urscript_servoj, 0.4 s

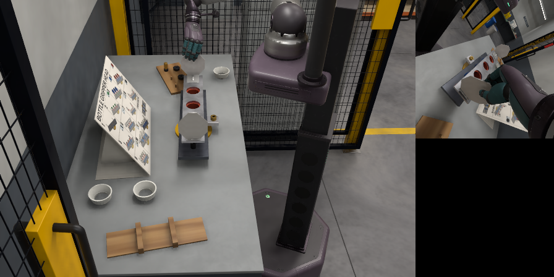R joints 72 87 76 87 -42 83 -126, 452 -118 218, 17 23 -96, -61 78 8, 0, tips 15 41 124, 20 54 126, 3 50 125, -13 47 121, -27 49 109. Torso joints 866. Base. Camera -146 1282 1033, 27 -72 -63, -93 -36 0
servoj([1.2528, 1.5223, 1.3202, 1.5264, -0.7361, 1.4528, -2.2065])
rq_move(255)
set_thumb([0.015, 0.041, 0.124])
set_index([0.020, 0.054, 0.126])
set_middle([0.003, 0.050, 0.125])
set_ring([-0.013, 0.047, 0.121])
set_little([-0.027, 0.049, 0.109])
set_torso([0.866])
set_base([0.000, 0.000, 0.0000])

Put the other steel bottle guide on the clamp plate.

servoj([1.2505, 1.5286, 1.3137, 1.5220, -0.7401, 1.4489, -2.2119])
set_thumb([0.013, 0.070, 0.108])
set_index([0.020, 0.030, 0.113])
set_middle([0.005, 0.042, 0.121])
set_ring([-0.012, 0.043, 0.119])
set_little([-0.027, 0.050, 0.109])
set_base([0.000, 0.000, -0.0001])
